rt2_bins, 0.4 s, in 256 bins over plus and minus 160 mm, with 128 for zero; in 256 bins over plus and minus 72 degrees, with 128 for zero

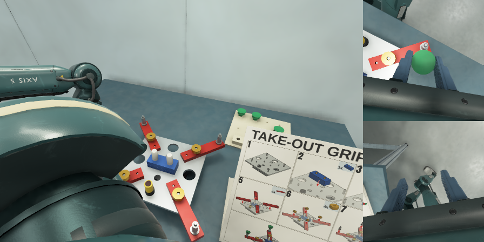R 310 -421 167, 0 0 -100, -68 -73 0, 60. L 86 431 153, -35 -36 -86, -71 71 0, 37. Base. Head 50 40. Camera 84 65 523, 49 59 -64, 76 -64 0

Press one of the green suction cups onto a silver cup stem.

0 128 128 128 128 128 128 115 128 128 125 128 128 128 254 128 128 128 128 128
